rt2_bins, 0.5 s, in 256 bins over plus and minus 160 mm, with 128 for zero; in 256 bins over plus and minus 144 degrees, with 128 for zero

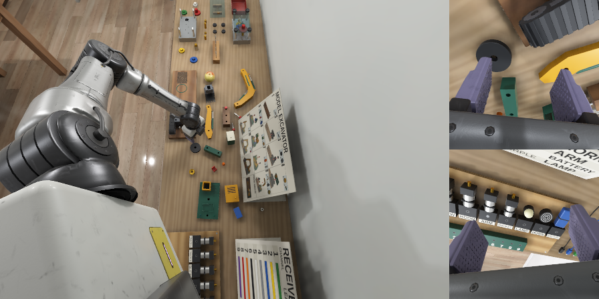R 60 -240 210, -2 -1 -100, 2 -100 1, 94. L 273 476 76, 0 1 -100, 92 40 0, 68. Base. Head 61 69. Camera 187 49 937, 18 31 -93, 87 -49 0

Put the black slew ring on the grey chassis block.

0 128 128 128 128 128 128 0 103 116 105 128 128 123 70 128 128 128 128 128
